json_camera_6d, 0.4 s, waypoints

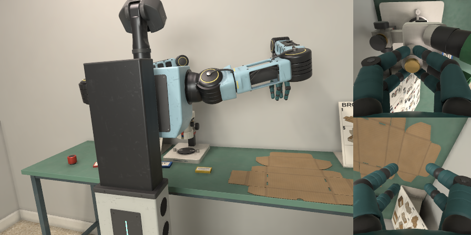R 457 -95 1108, 7 98 20, 6 -21 98, 40, tips 19 -28 131, 19 28 131, -19 28 131, -19 -28 131. L 42 -72 1321, 7 97 21, -37 23 -90, 3, tips 20 8 130, 19 -11 130, -19 -9 130, -19 9 130. Base. Camera 1262, -7 -98 -20
{"right": {"position": [0.457, -0.095, 1.108], "rotation": [-0.996, 0.058, 0.070, 0.057, -0.207, 0.977], "gripper": 0.040, "thumb": [0.019, -0.028, 0.131], "index": [0.019, 0.028, 0.131], "middle": [-0.019, 0.028, 0.131], "ring": [-0.019, -0.028, 0.131]}, "left": {"position": [0.042, -0.072, 1.321], "rotation": [0.926, 0.014, -0.377, -0.370, 0.226, -0.901], "gripper": 0.003, "thumb": [0.020, 0.008, 0.130], "index": [0.019, -0.011, 0.130], "middle": [-0.019, -0.009, 0.130], "ring": [-0.019, 0.009, 0.130]}, "base": [0.000, 0.000, 0.000]}

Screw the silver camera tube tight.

{"right": {"position": [0.457, -0.095, 1.107], "rotation": [-0.996, 0.058, 0.070, 0.057, -0.207, 0.977], "gripper": 0.040, "thumb": [0.019, -0.028, 0.131], "index": [0.019, 0.028, 0.131], "middle": [-0.019, 0.028, 0.132], "ring": [-0.019, -0.028, 0.131]}, "left": {"position": [0.042, -0.073, 1.321], "rotation": [0.241, 0.190, -0.952, -0.967, 0.126, -0.220], "gripper": 0.000, "thumb": [0.019, -0.001, 0.125], "index": [0.019, 0.006, 0.122], "middle": [-0.019, 0.007, 0.121], "ring": [-0.019, -0.007, 0.122]}, "base": [0.000, 0.000, 0.000]}
